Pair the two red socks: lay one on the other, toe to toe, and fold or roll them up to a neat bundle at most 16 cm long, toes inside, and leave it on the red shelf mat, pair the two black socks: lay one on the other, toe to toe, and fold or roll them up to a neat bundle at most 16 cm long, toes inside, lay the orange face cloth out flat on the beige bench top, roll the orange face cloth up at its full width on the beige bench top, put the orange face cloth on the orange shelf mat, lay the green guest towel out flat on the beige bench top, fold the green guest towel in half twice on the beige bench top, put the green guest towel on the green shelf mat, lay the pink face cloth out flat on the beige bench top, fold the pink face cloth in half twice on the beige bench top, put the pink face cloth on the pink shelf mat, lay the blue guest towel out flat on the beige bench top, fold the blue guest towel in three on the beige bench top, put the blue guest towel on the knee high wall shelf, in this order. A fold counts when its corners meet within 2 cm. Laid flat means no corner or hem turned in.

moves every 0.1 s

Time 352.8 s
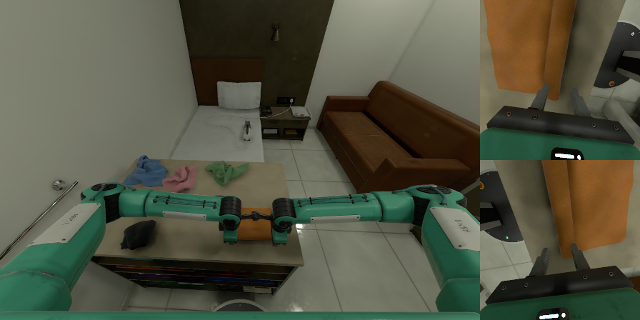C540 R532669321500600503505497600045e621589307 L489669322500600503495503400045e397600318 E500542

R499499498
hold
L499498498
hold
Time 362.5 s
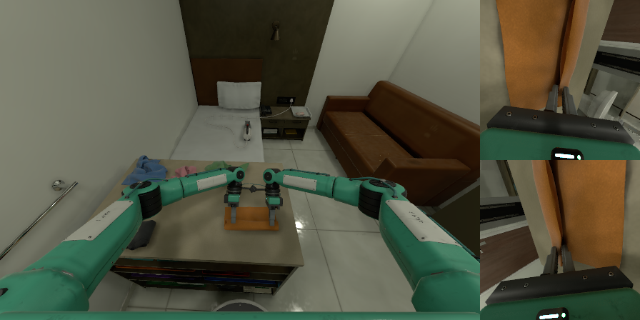C540 R533673337497573431503569573010e599596317 L489673340496573431496431427010e421603323 E500542

R500500501514500499500e512490499 L499500501514500499500
R500500502514500500505e512489499 L499500502514500500505
R500499502515500500500 L500500502515500500500
R500500502515500499507 L500500502515500499507
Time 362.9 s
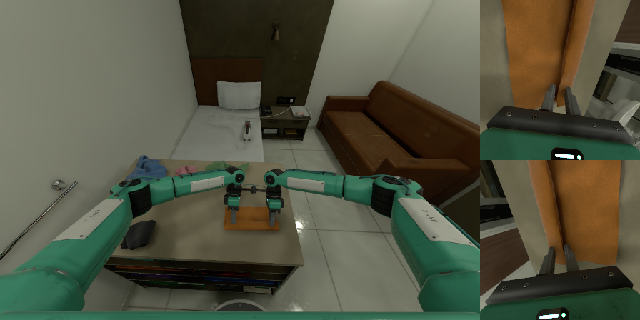C540 R533674338498587450504550587020e606591316 L490674341497587451496450413020e414601323 E500542

R500499503516500499500 L500499503516500499500
R500499503517500499507 L499499504517500499507e487491501
R500499503517500499500 L500499503517500499500
R500499503517500500503 L500499503517500499503
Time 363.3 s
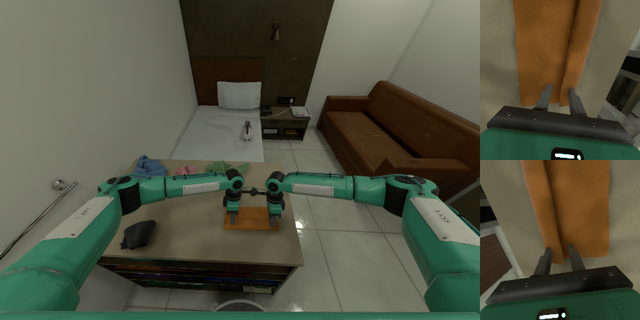C540 R533674340499596473504527596034e611588315 L490673343498596473495473404034e407597323 E500542

R500499503516500500500 L500499502516500499500
R499499502515500500503 L500498502515500499503
R499499501514500499500 L500499501514500499500
R500499500513500499500 L499500501513500500500
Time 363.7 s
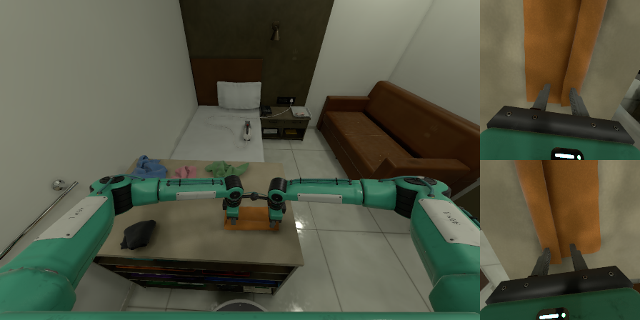C540 R533674341499600493504507600040e615587312 L490673344499600494495494400040e403596322 E500542

R500501500508500500500 L499502500508500500500
R500504499e499500501 L500503499
L499503499
R500501500 L499501500
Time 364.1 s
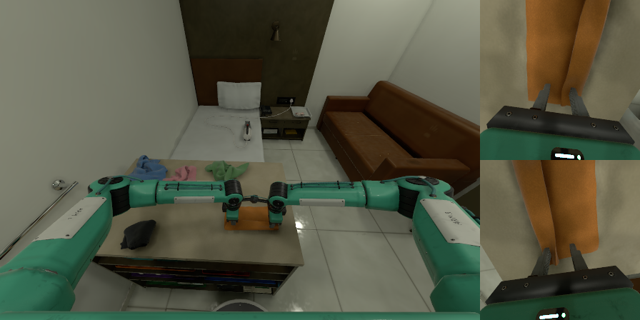C540 R533674341500600503504497600040e616586312 L490674345500600503495503400040e402596322 E500542

R500496499 L499495499
R500490498500500500506 L500488499500500500506
R500486497 L500483498
R500485495 L500483495e499490503
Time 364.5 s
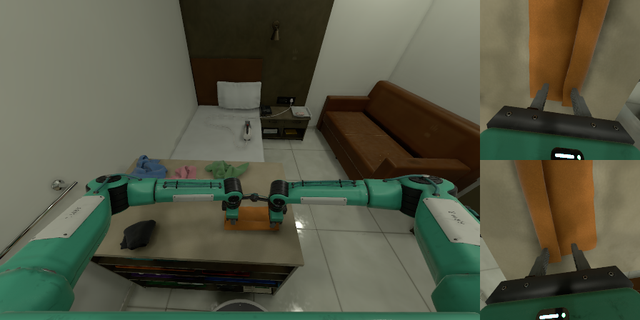C540 R533670341499600503504497600046e616585312 L490670344500600503495503400046e401594322 E500542

R499490489 L499490489
R498496484 L499496483
R499499487 L499499487
hold
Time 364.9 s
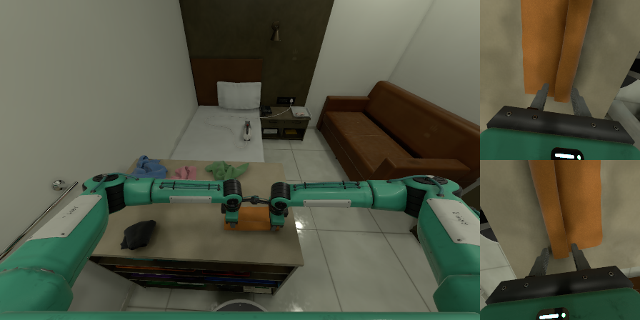C540 R532668336500600503504497600046e618584311 L490668340500600503495503400046e400594322 E500542

hold
hold
hold
R499503493501500500496 L499503491501500500496
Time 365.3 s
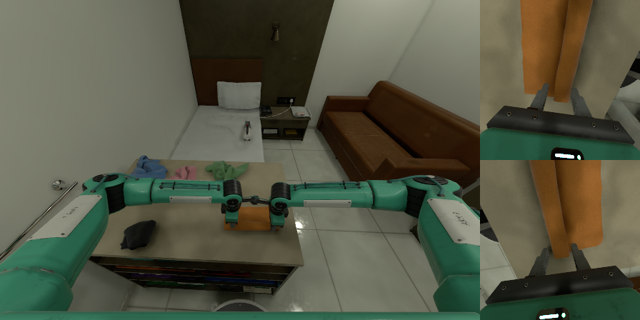C540 R533668336500600503504497600046e618584311 L490668339500600503495503400046e400594322 E500542

R499507489502500500500 L499507485502500500500
R500509491 L499509488
R500509497 L499509495
R500509500 L500510499
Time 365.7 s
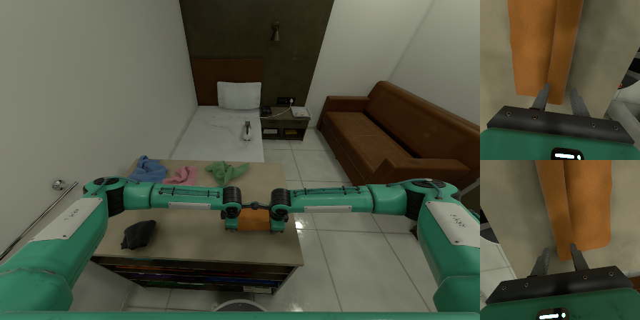C540 R532672333500600504504496600042e618587310 L489671336499600505495505400042e400596321 E500542

R500509499 L500511500
R500509498 L499510499
R499509499501500499493 L499509498500500500493
R500505501 L500506500501500500500
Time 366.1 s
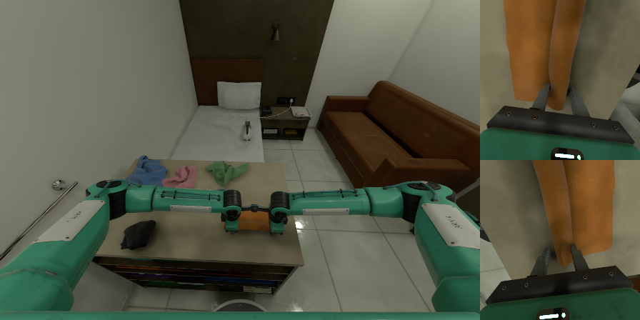C540 R532676334500600505504495600037e617589310 L489676335499600505495505400035e400599320 E500542

R500502502502500500490 L500502503502500500492
R500503503502500500500 L500500504503500500500
R500503503502500500493 L500500504502500500493
R500502503 L500500504
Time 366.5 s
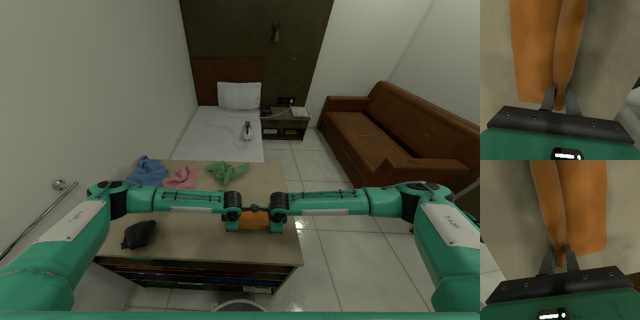C540 R532676335500600508504492600021e617589310 L490677337499600508495508400021e401599320 E500542

R500502502500500500496 L499500504501500500495
R500502503 L499499503
R500502502500500500493 L499499502500500500492
R500502503 L500500503
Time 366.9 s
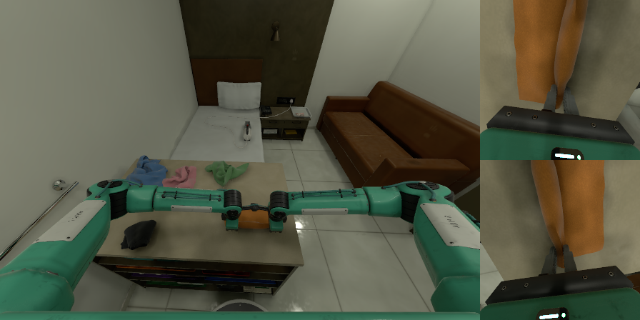C540 R533676337500600509504491600014e617589311 L490676338499600508495508400014e401598321 E500542

R500502503499500500500 L500500503
R500502503496500500500 L499500503497500500500
R500502502493500500493 L499500503493500500493
R500502503492500501500 L500500503492500500500
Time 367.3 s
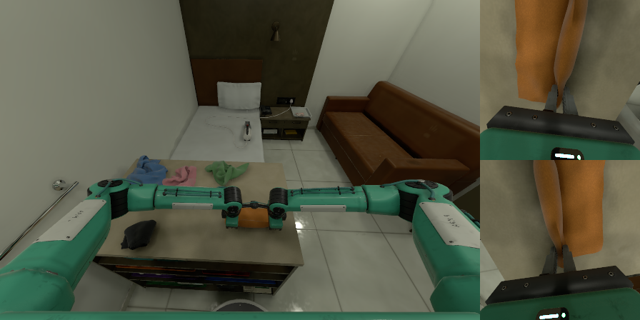C540 R533676338500600504504496600012e616588312 L490676340499600504495504400011e401598321 E500542

R500502502491500501500e495498505 L500501502491500500500
R501500502490501500500e494497506 L500498502490500500500e506497504
R501498502488501500500e493498505 L500495501488500500500
R500496501487500501500e493499505 L500494501488500501500
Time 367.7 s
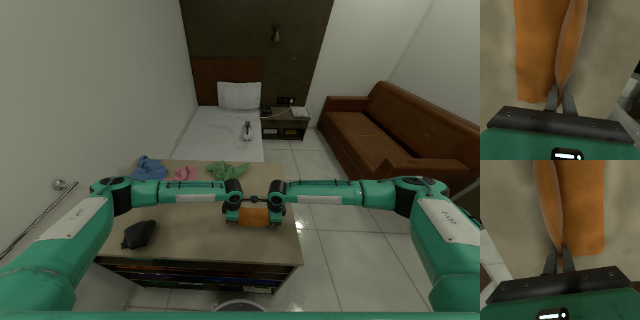C540 R533675339500599489505511599010e614587313 L490675341499599489495489401011e404597322 E500542

R500495500487500501500 L500493500488500501500
R500493500488500501500 L500491500487500500500
R500492500488500501496 L500491500487500500500
R500495503487500500500 L500494503487500501500
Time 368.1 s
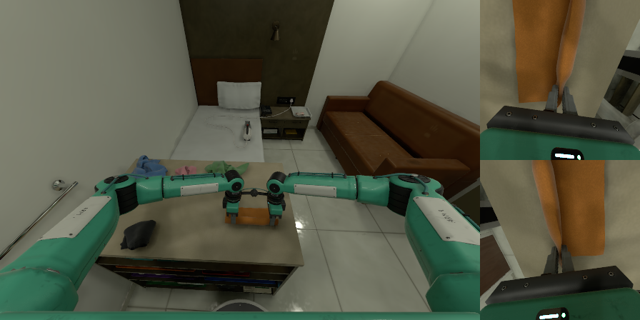C540 R533672339498596471504529595007e611587315 L490672341498595470495470405010e407597323 E500542

R500497507486500500500 L500497507487500501500
R500497509486500500500 L500498508487500501500
R500497508486500500500 L499498508487500501500
R500497508487500500500 L499498508486500501500
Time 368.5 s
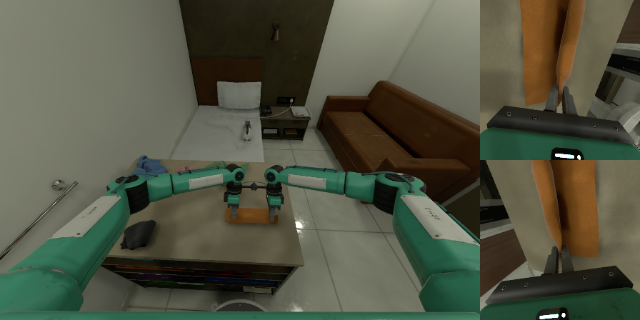C540 R533671342498587451504549587007e604589318 L490671344497587452496451413010e414598324 E500542

R500498507487500501500 L499498508486500501500
R500500506486500501500 L500500506486500501500
R500503504485499500500 L500503505486500501500
R500504504485499500500 L499505505486500501500
